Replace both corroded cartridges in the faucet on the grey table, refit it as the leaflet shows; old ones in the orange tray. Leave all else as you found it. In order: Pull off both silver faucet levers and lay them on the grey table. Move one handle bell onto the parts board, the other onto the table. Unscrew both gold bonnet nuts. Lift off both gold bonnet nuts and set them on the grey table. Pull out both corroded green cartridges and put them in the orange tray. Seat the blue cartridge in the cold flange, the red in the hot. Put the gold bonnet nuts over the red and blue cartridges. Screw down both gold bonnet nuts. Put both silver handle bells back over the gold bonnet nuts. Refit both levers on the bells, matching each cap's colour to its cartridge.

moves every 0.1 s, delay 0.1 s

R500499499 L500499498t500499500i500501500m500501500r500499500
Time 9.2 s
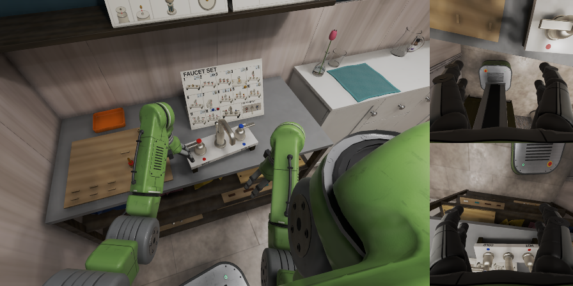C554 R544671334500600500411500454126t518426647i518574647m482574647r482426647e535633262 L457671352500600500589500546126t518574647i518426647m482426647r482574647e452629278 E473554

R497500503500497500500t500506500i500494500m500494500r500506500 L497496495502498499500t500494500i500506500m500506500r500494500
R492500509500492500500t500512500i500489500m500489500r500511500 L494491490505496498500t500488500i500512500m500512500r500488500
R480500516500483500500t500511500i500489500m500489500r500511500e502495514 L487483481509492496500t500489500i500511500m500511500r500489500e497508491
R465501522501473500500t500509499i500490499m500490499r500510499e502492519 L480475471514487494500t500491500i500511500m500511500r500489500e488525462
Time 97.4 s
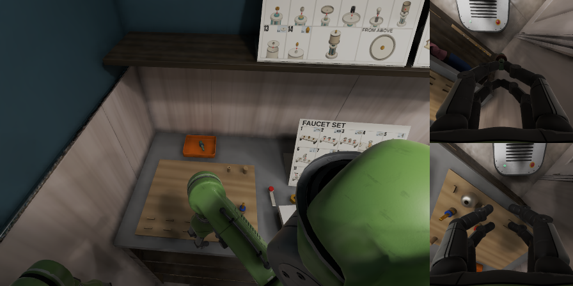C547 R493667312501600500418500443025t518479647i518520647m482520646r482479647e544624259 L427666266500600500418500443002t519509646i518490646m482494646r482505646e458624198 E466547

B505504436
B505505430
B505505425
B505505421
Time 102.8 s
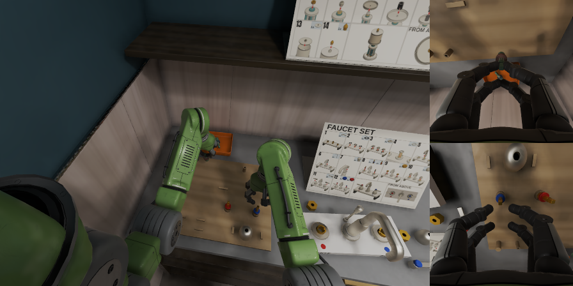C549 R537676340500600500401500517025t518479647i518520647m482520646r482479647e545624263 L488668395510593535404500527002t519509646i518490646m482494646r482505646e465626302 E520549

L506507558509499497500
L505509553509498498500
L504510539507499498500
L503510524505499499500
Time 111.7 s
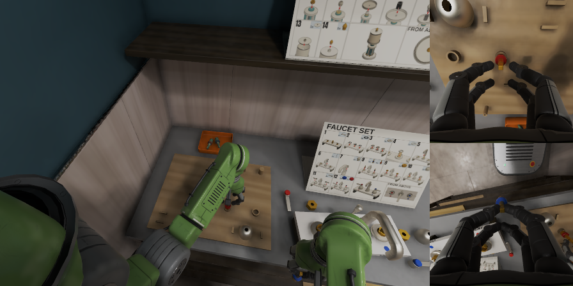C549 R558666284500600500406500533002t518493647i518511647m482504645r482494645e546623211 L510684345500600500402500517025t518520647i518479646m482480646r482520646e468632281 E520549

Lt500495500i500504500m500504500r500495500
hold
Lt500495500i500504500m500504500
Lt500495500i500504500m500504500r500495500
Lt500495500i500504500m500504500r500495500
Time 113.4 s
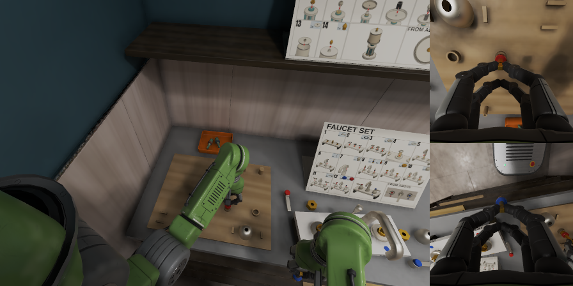C549 R558666284500600500406500533002t518493647i518511647m482504645r482494645e546623211 L510684345500600500402500517002t518507646i518489646m482494645r482504645e468632281 E520549

L500498499
L500493499
L499485499
L498475499
L497467498
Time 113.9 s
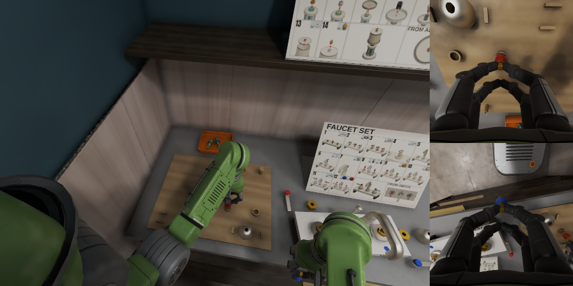C549 R558666284500600500406500533002t518493647i518511647m482504645r482494645e546623210 L510680345500600500402500517002t518507646i518489646m482494645r482504645e468630281 E520549

L488466492500502500500
L473474481499504500500
L461483469499505500500
L456490459500506500500
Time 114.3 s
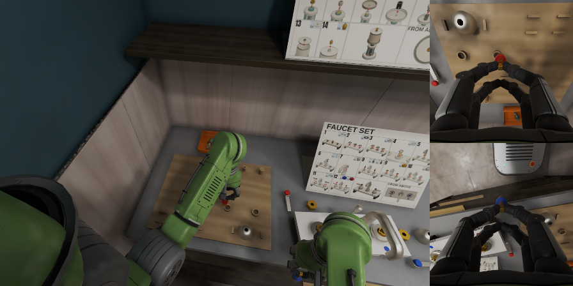C549 R558666284500600500406500533002t518493647i518511647m482504645r482494645e545623210 L502668339501600500402501521002t518507646i518489646m482494645r482504645e462625273 E520549

L458495453500506501500
L464498449499506501500
L472500453499505501500
L480501462499504501500
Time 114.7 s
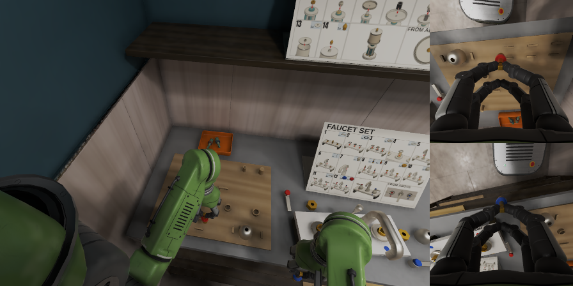C549 R558666284500600500406500533002t518493647i518511647m482504645r482494645e546623211 L488666323501600501404501529002t518507646i518489646m482494645r482504645e453625257 E520549

L488501475498503501500
L494500487498502501500
L498500495
hold
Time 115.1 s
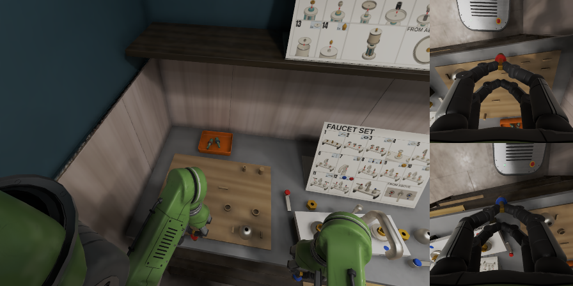C549 R558666284500600500406500533002t518493647i518511647m482504645r482494645e546623211 L482666311501600500406501533002t518507646i518489646m482494645r482504645e447623245 E520549

hold
hold
hold
hold
L500500500
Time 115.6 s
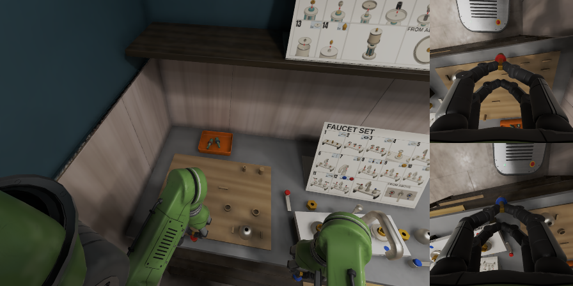C549 R558666284500600500406500533002t518493647i518511647m482504645r482494645e546623211 L482666311500600500406500533002t518507646i518489646m482494645r482504645e447623245 E520549

L500501501
hold
hold
hold
B499498501
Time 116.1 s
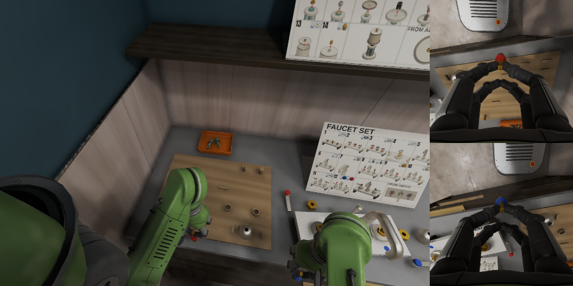C549 R558666284500600500406500533002t518493647i518511647m482504645r482494645e546623211 L482666311500600500406500533002t518507646i518489646m482494645r482504645e447623245 E520549

B497490504
B494479508
B491469512
L505498496501500501500 B488459516
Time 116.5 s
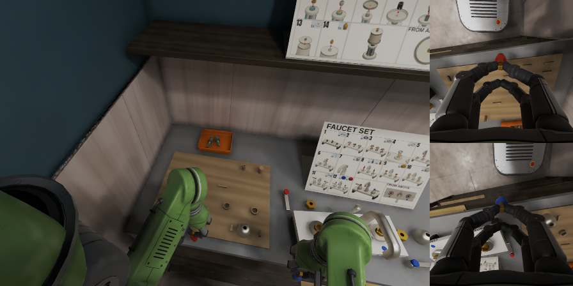C549 R559666283501600500406501533002t518493647i518511647m482504645r482494645e548623209 L483667310501600499406501533002t518507646i518489646m482494645r482504645e449623244 E520549

B486451519
B484444522
L501499499 B483441524
B483439525
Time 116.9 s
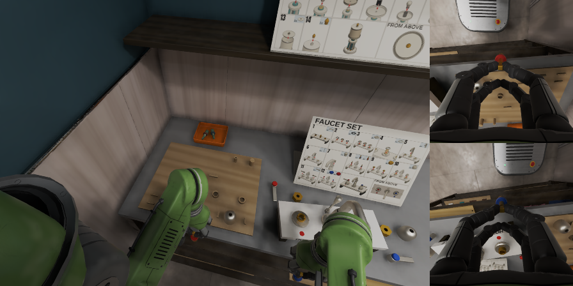C549 R558666284500600500406500533002t518493647i518511647m482504645r482494645e543623212 L482666311500600500406500533002t518507646i518489646m482494645r482504645e444623248 E520549

B483438525
B483440524
B484444522
B486450520
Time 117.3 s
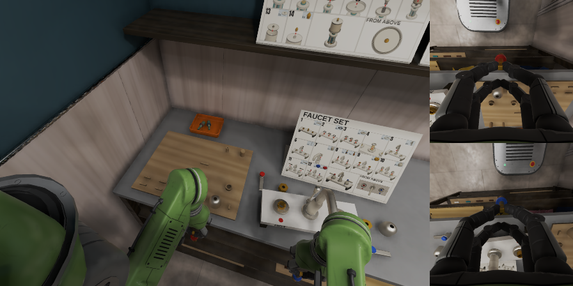C549 R558666284500600500406500533002t518493647i518511647m482504645r482494645e543623213 L482666311500600500406500533002t518507646i518489646m482494645r482504645e444623248 E520549

B488457517
B490466513
B493476509
B496488505
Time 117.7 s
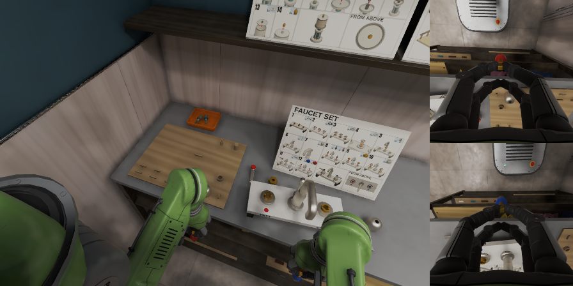C549 R557666285500600500406500533002t518493647i518511647m482504645r482494645e543623213 L481666311500600500406499533002t518507646i518489646m482494645r482504645e444623247 E520549

B499494503
B501491504
B501480508
B502469512
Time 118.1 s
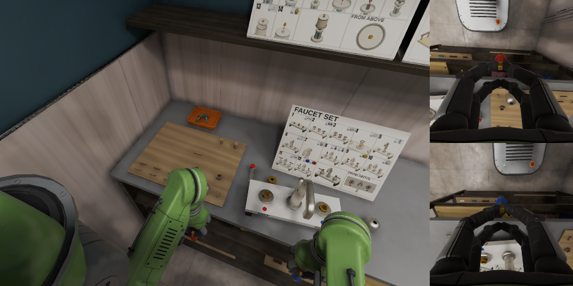C549 R559665284501600500406501533002t518493647i518511647m482504645r482494645e549623210 L483666310501600500406501533002t518507646i518489646m482494645r482504645e450623244 E520549

B503459516
B503452518
R504500499500500501500 B503445521
B504441523
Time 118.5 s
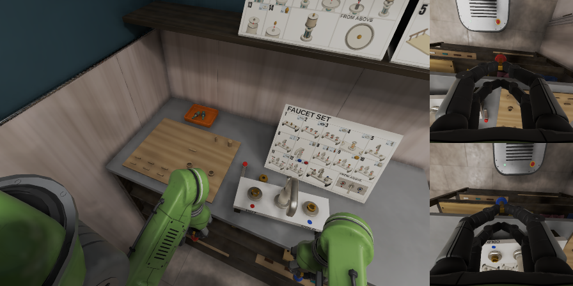C549 R558666284500600500406500533002t518493647i518511647m482504645r482494645e545623211 L482666311500600500406500533002t518507646i518489646m482494645r482504645e446623246 E520549

B505439524
B505440523
B505442523
R500500500 B504446522
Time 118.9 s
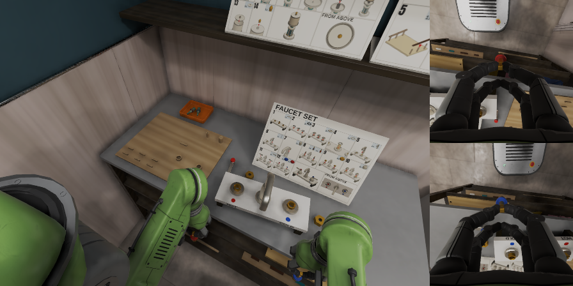C549 R558666284500600500405500533002t518493647i518511647m482504645r482494645e543623212 L482666311500600500406500533002t518507646i518489646m482494645r482504645e444623247 E520549

B504451519
Rt500517492i499471483 B503458516
B502468513
B501478509
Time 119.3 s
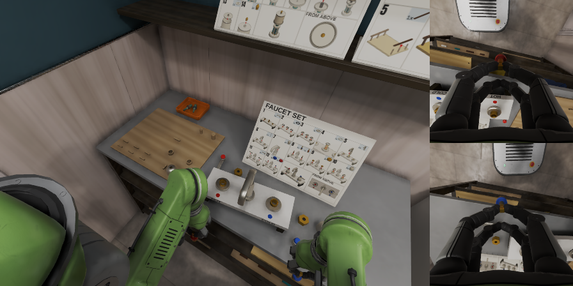C549 R557666284499600500406499533002t518492647i518510647m482504645r482494645e542623212 L481666311500600500406499533002t518507646i518489646m482494645r482504645e443623247 E520549

B501489504
hold
hold
hold
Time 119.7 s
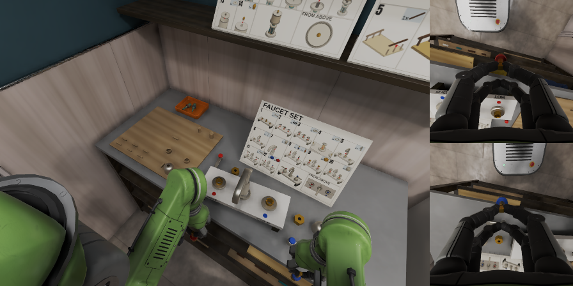C549 R557666284500600500405500533002t518492647i518510647m482504645r482494645e545623211 L481666311500600500406500533002t518507646i518489646m482494645r482504645e446623245 E520549

hold
hold
R502499500 L502498499
R500492503 L502492502
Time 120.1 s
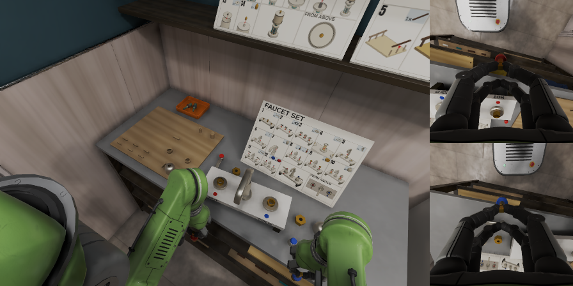C549 R558666284500600500406500533002t518492647i518510647m482504645r482494645e546623211 L482666311500600500406500533002t518507646i518489646m482494645r482504645e446623246 E520549

R498485509500501500500 L503485508500501500500e506498511
R496481524 L508481522500502500500
R495480541500502500500e508497544 L515479537500502500500e511496518
R495483552500502500500 L520482547500502500500
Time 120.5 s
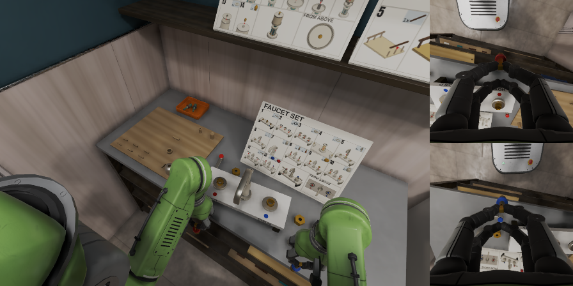C549 R557659294500600500406500535002t518492648i518510647m482504645r482494645e548620223 L486659320500600501406500535002t518507646i518489646m482494645r482504645e452621255 E520549

R495487557500502500500 L523487553499503501500e528494553
R494492557500502500500 L523491554499503500500e527497554
R493494557501502500500 L522494553500503499500e525496551
R492497557502502500500 L522497552e523493547
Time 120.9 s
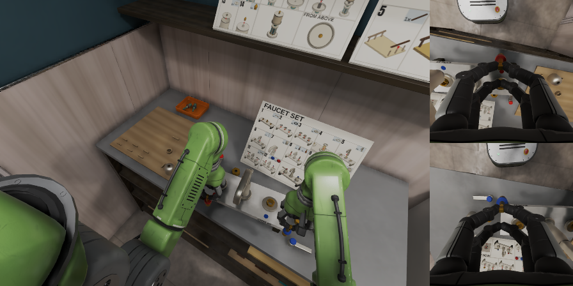C549 R554655315500600498407501537002t518492648i518510647m482504645r482494645e549617240 L494655339499600499408500538002t518507646i518489646m482494645r482504645e460618271 E520549

R492500555502502501500e501494550 L521500550502502500500e522492545
R494503547502502501500e500492542 L519503544502503499500e518493538
R496506538502502500500 L515506535
R497510522 L509509520
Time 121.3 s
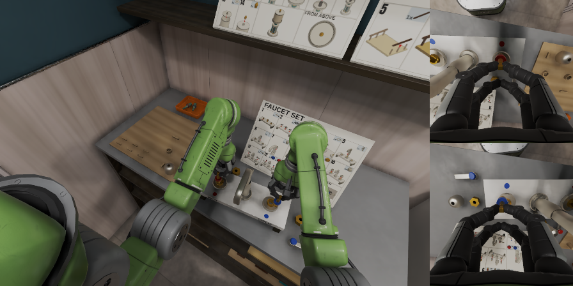C549 R551655337499600498408500540002t518492648i518510647m482504645r482494645e550613261 L502655359499600499409500541002t518507646i518489646m482494645r482504645e470613291 E520549

R498510509 L504509507
R499507500 L501506500
L500502498
Rt501518491i499472485
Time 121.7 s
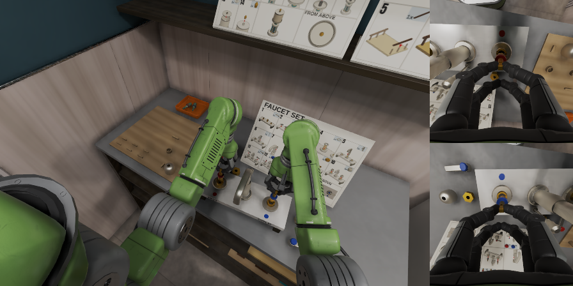C549 R550659341500600500408500540002t518492648i518510647m482504645r482494645e549614266 L504659363500600500409500541002t518507646i518489646m482494645r482504645e472615295 E520549

hold
hold
hold
R500499499
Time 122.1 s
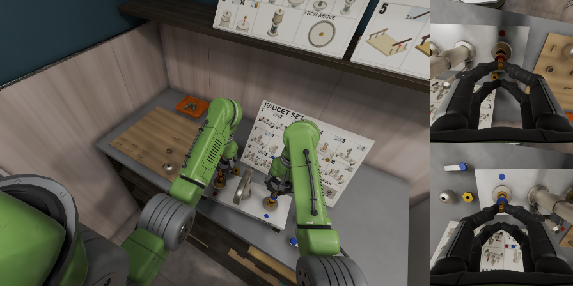C549 R551659341500600500408500540002t519492648i518510647m482504645r482494645e549615266 L504659363500600500409500542002t518507646i518489646m482494645r482504645e472615295 E520549

R500499499
hold
hold
L500499499
hold
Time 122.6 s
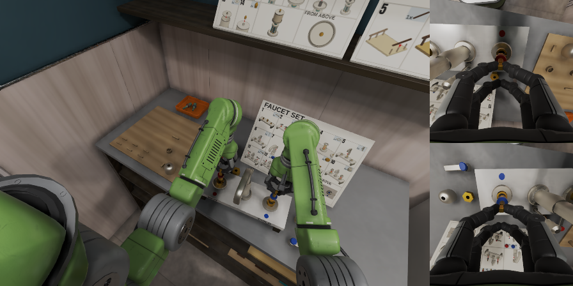C549 R551659342500600500408500540002t519492648i518510647m482504645r482494645e549614266 L504659363500600500409500542002t518507646i518489646m482494645r482504645e472615295 E520549

R500502499 L499502499500501501500
R500507498500501500500 L499508499500502501500
R500511498 L499511499
R499511498 L499510499
R500507499 L499507499
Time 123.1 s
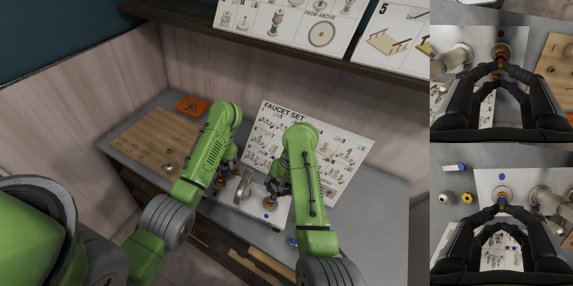C549 R551662342500600500409500541002t519492648i518510647m482504645r482494645e549616266 L504662363499600500410500543002t518507646i518489646m482494645r482504645e472617295 E520549

R500502499
hold
hold
Rt499519490
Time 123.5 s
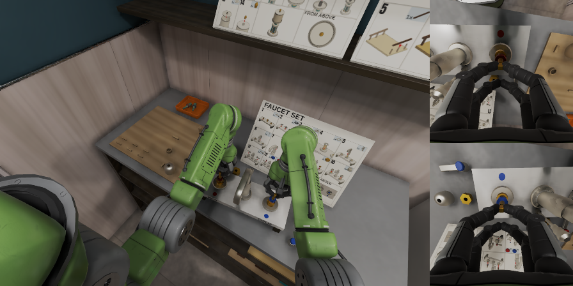C549 R551664341500600500409500541002t519492648i518510647m482504645r482494645e549617266 L503664363499600500410499543002t518507646i518489646m482494645r482504645e471618295 E520549

hold
L500499498
R499499498
hold
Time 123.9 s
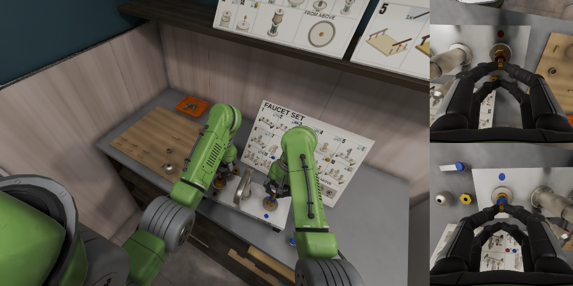C549 R551664341500600500409500541002t518492647i518510647m482504645r482494645e549617265 L504664363499600500410499543002t518507646i518489646m482494645r482504645e471618295 E520549

L499498499
R500499499
R500500499 L500500499
R500505499 L500505499
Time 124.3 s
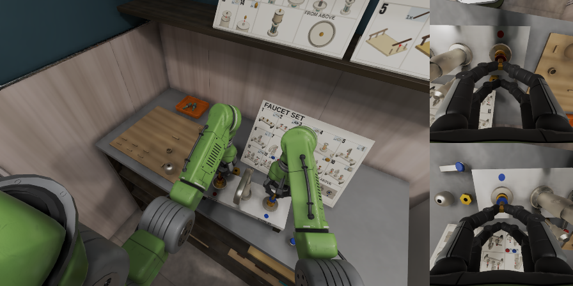C549 R550664341500600500409500541002t518492647i518510647m482504645r482494645e549617266 L503664363499600500410499543002t518507646i518489646m482494645r482504645e471618295 E520549

R500510499 L500510499
R500511499 L500511499
R500508499 L500508499
L500504499
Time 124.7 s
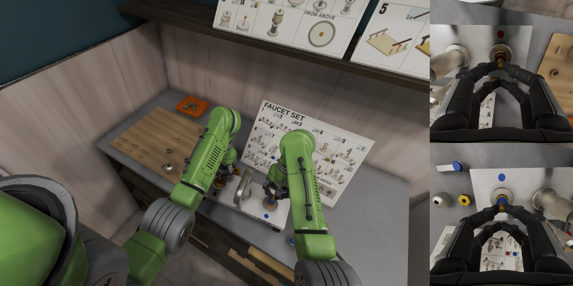C549 R550667341500600500409500541002t518492647i518510647m482504645r482494645e549619265 L503667363499600500410499543002t518507646i518489646m482494645r482504645e471620295 E520549

hold
R500501499
R500501499
Rt500514493i500479489m500483491r500516491 Lt500489494i501518491m500516491r500483491
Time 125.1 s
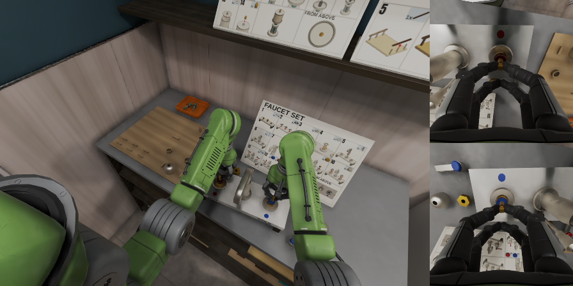C549 R551668342500600500409500541002t518492647i518510647m482504645r482494645e549619266 L504668363499600500410499543002t518507646i518489646m482494645r482504645e471620295 E520549

R500501499500499499500t500505498i500492497m500494497r500506497 Lt500496499i500507498m500506498r500494498
Rt500499500i500501500m500501500r500499500 L500500499500499500500t500501500i500499500m500499500r500501500
Rt500498500r500499500 Lt500501500m500499500r500501500
Rt500498500i500501500m500502500r500499500 L500501499500500500500t500501500i500498500m500499500r500501500
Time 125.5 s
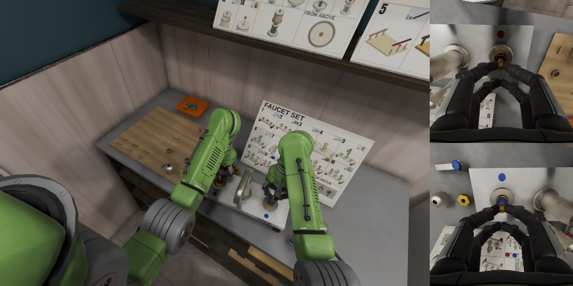C549 R550668342500600500408500540005t518491648i518512647m482506646r482492646e549619266 L504668363499600500409500542005t518509646i518488646m482492646r482506646e471620295 E520549

Rt500498500i500501500m500502500r500498500 Lt500502500i500498500m500498500r500502500
Rt500494500i500505500m500506500r500495500 Lt500506500i500494500m500494500r500507500
Rt500490499i500511499m500512500r500489500 Lt500512500i500489500m500488500r500514500
R500498498t500486499i500515499m500516501r500484501 L499497498t500516500i500484500m500483500r500518500
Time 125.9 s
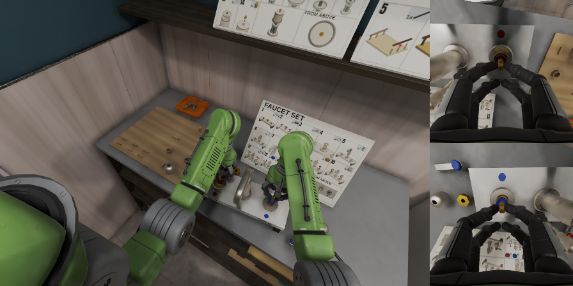C549 R550669341500600500408500540013t518486647i518515647m482510646r482489646e549620265 L504669363499600500410500543014t518514646i518483646m482488646r482510646e471620294 E520549

R500491499t500487500i500514500m500517501r500484501 L499492499t500513500m500485500r500516500
R501484499500498500500t500491500i500507500 L500487500i500494500
R508479496500488500500 L504481503i500499500
R517480491500476500500 L508479508
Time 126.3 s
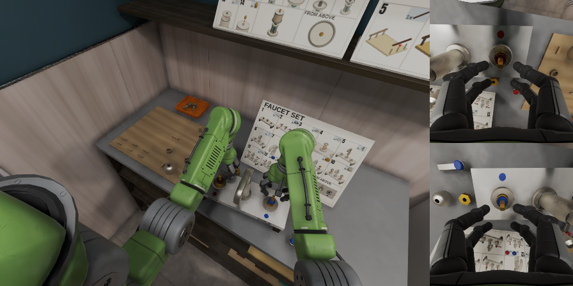C549 R551664341500600500407500537042t518471647i518529647m482528647r482472647e550617265 L504665363499600500410500543042t518528647i518470646m482472646r482528646e472618296 E520549

R529489485500463501500 L518486519m500499500
R540500481499453500500 L526498529
R543514481499449500500 L529512532
R539524483500449500500 L527525530
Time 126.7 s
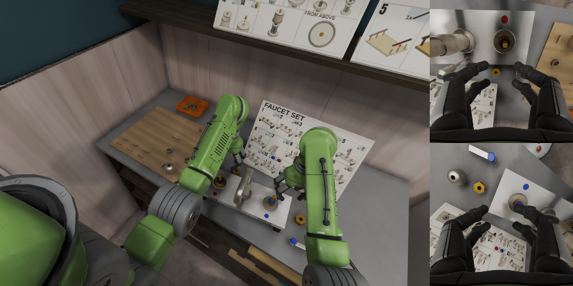C549 R565661335500600500402500480043t518470647i518529647m482529647r482471647e554621261 L512661373499600499410499543042t518529647i518471646m482471646r482529646e479613308 E520549

R531534485500448499500 L521537523501499499500
R523540488500449499500 L514542516
R514540492500453499500 L507541508
R506537495500460499500 L503536503
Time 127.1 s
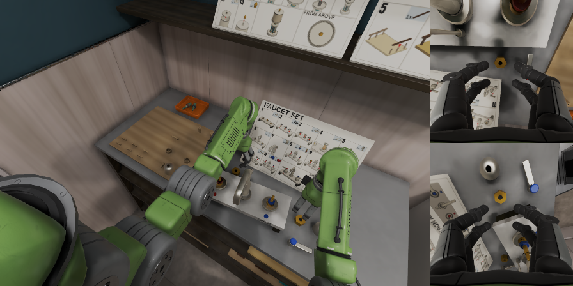C549 R576674330499600500436499424043t518470647i518529647m482529647r482471647e556631258 L519675381498600498409499542042t518529647i518471646m482471646r482529646e483614314 E520549

R502528497501475499500 L501527500
R500517499501490499500 L499517499
R499508499501497499500 L499508499
R499502499
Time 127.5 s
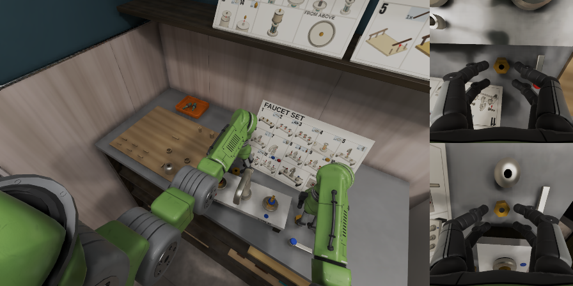C549 R578687329500600500470500404043t518470647i518529647m482529647r482471647e556638256 L520687383499600499409500542042t518529647i518471646m482471646r482529646e484617315 E520549

R499500499500500500500
hold
hold
hold
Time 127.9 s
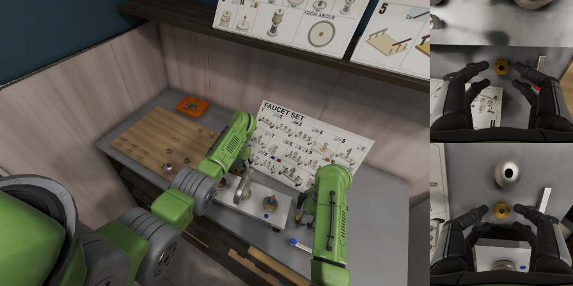C549 R578688329500600500471500404043t518470647i518529647m482529647r482471647e556638256 L520688383500600500409500542042t518529647i518471646m482471646r482529646e484617315 E520549

hold
R499499500
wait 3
R499505498500497500500t500505500i500495500m500494500r500506500 L499505499t500495500i500504500m500504500r500496500
R499511498500494500500 L499511499
R499517498500493500500t500505500i500495500m500494500r500506500 L499517499t500495500i500504500r500496500
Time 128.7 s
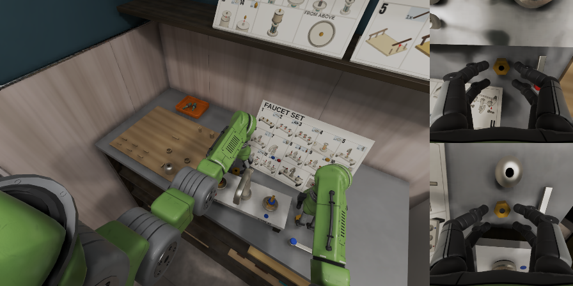C549 R578689329500600500474500404038t518473647i518527647m482526647r482474647e556638255 L520690383499600499409500542038t518526646i518473646m482473646r482527646e484618315 E520549

R499520499501493500500t500505500i500495500m500494500r500506500 L499519499t500495500i500504500m500503500r500496500e502498503
R499517499501495500500t500505500i500495500m500494500r500506500 L499516499501499500500t500495500i500504500m500503500r500496500
R499510499t500505500i500495500m500494500r500506500 L500510499t500495500i500504500m500503500r500496500
R500504499t500505500i500495500m500494500r500506500 L500504499t500495500i500504500m500503500r500496500
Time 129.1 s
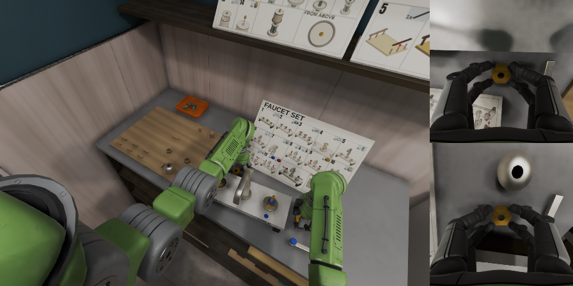C549 R578696329500600500481500402027t518479647i518522647m482520647r482480647e556640255 L520696383499600500409499541028t518520646i518477646m482476646r482523646e485618316 E520549

Rt500505500i500495500m500494500r500506500 Lt500495500i500504500m500503500r500496500
Rt500505500i500495500m500499500r500501500 L499499499t500495500i500504500m500503500r500496500
Rt500503499i500496499m500494498r500506498 Lt500495500i500504501m500503501r500496501
Rt500509496i500486495m500485494r500515494 Lt501500500i500504501m500503501r500496501
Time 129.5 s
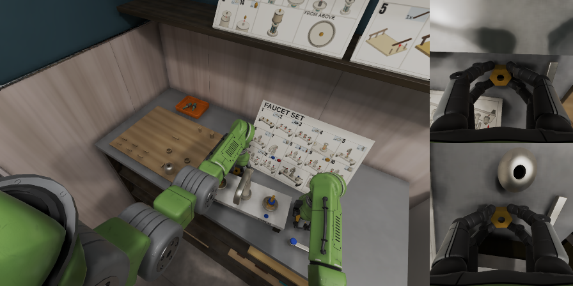C549 R578698329500600500482500402018t518483647i518517647m482516648r482484648e556640255 L520698383499600500409499541017t518514647i518481646m482480646r482518646e485618316 E520549

Rt500513494i500482492m500480491r500520491 Lt500501500i500499500m500504500r500496500
Lt500496499i500505498m500504499r500496499
R499499499t500511495r500518492 Lt500489496i500514494m500512495r500487494
Lt500486494i500520492m500518492r500481491
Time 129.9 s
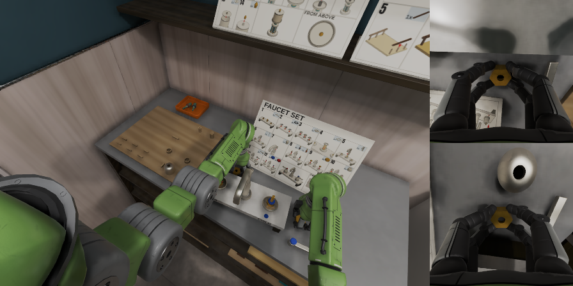C549 R578698329500600500482500402015t518485646i518516646m482515647r482486647e556640254 L520698383499600500409499541015t519513647i518482647m482482647r482516647e485618316 E520549

Lm500517493r500482492
R500498499 L499498499r500483493
R500496499 L499496499
R499490499 L499489499
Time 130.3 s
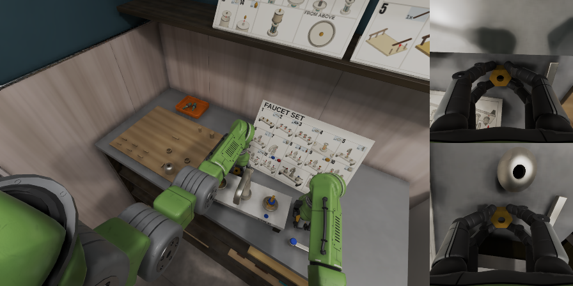C549 R578698329500600500482500402015t518485646i518516646m482515647r482486647e556640254 L520698383499600500409499541012t519511646i518484646m482483646r482515646e485618316 E520549

R499482499500497500500 L499481498
R498467500500485500500 L499468497500498500500
R495455500500473500500t500512495i500482492m500481492r500519492 L497455495500496500500i500519492m500518493r500482492
R490448502500466500500t500514494i500480491m500478490r500522490 L494448492500495500500t499487494i500521491m500520492r500480491
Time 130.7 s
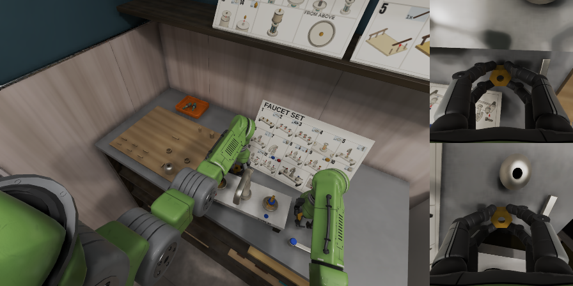C549 R578690328500600500491500400015t518485646i518516646m482515647r482486647e556639255 L520690383500600500408499540011t519511646i518484646m482483646r482515646e484618314 E520549

R484447503499464500500t500515494i500477490m500476489r500524489 L490447487499495500500t499485493i500524489m500522490r500477489
R477449506499463500500t500516493i500476489m500475488r500525488 L485450481499495500500t499484493i500524489m500523490r500476489
R469455509499463500500 L480455474499495500500
R461463511499463500500 L475464467499495501500
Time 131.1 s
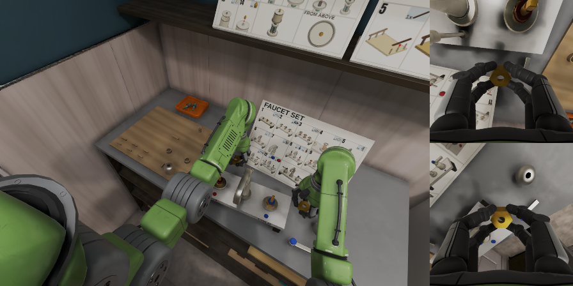C549 R571668330500600501541501409014t519485646i518516646m482514646r482486646e555631259 L516668378500600501406500533010t519511646i518484646m482483646r482514646e480616309 E520549

R455473512500464500500 L472473463499494501500
R457487511500468501500 L473487465498495501500
R463498510500474501500 L476499470498496501500
R478507506500483501500 L486508481
